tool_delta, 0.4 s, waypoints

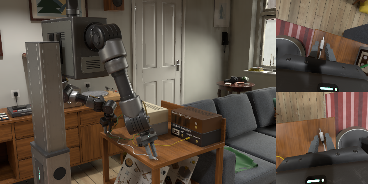R 72 628 1378, 32 91 -26, -74 7 -67, 24. L -217 628 1789, -15 91 40, 81 -12 58, 24. Base. Camera 645, 0 20 98, 100 1 0

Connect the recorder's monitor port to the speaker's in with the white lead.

R500500500500500499476 L500500500500500500476 B500500500
